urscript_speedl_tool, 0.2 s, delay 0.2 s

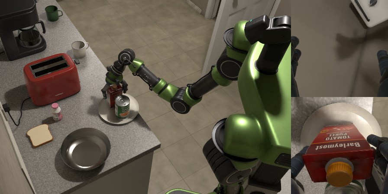R -92 1216 1090, 0 100 0, 86 0 51, 91, tips 0 -55 146, 12 53 147, -12 53 147. L 46 1306 307, -40 88 -26, 90 33 -28, 126, tips 0 75 145, 12 -74 147, -12 -74 147. Camera 2216, 4 75 66, 100 -6 0

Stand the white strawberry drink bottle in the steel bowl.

speedl(in_tool([0.000, 0.000, -0.025, 0.00, 0.00, 0.00]), a=5) # right
rq_move(61) # right
set_thumb([0.000, 0.000, 0.000]) # right
set_index([0.000, 0.000, 0.000]) # right
set_middle([0.000, 0.000, 0.000]) # right
speedl(in_tool([0.000, 0.000, 0.000, 0.00, 0.00, 0.00]), a=5) # left
rq_move(0) # left
set_thumb([0.000, 0.000, 0.000]) # left
set_index([0.000, 0.000, 0.000]) # left
set_middle([0.000, 0.000, 0.000]) # left
